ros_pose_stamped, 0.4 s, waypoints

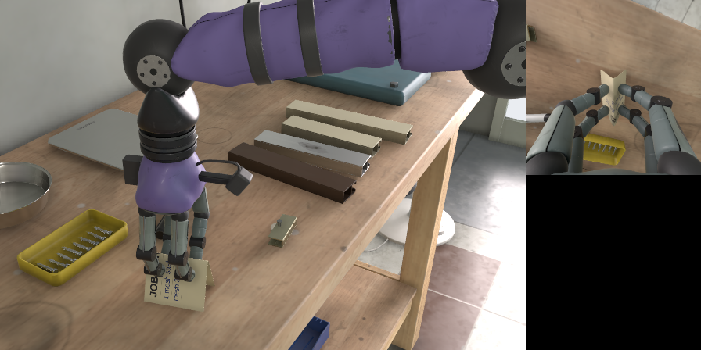R 375 -616 932, 0 0 -100, 94 33 0, 12, tips 18 -13 147, 18 15 147, -18 14 147, -18 -14 147. Camera 814 -235 1390, -74 -44 -51, -52 85 1
pose: {position: {x: 0.3747, y: -0.6160, z: 0.9318}, orientation: {x: 0.579, y: 0.815, z: 0.002, w: 0.001}}
gripper: {position: 0.0117}
thumb: {thumb_x: 0.0185, thumb_y: -0.0127, thumb_z: 0.1466}
index: {index_x: 0.0184, index_y: 0.0150, index_z: 0.1467}
middle: {middle_x: -0.0184, middle_y: 0.0145, middle_z: 0.1469}
ring: {ring_x: -0.0184, ring_y: -0.0141, ring_z: 0.1467}

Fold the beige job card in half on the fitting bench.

pose: {position: {x: 0.3740, y: -0.6156, z: 0.9377}, orientation: {x: 0.579, y: 0.815, z: 0.002, w: 0.000}}
gripper: {position: 0.0001}
thumb: {thumb_x: 0.0185, thumb_y: -0.0049, thumb_z: 0.1468}
index: {index_x: 0.0184, index_y: 0.0066, index_z: 0.1469}
middle: {middle_x: -0.0184, middle_y: 0.0057, middle_z: 0.1471}
ring: {ring_x: -0.0184, ring_y: -0.0062, ring_z: 0.1468}
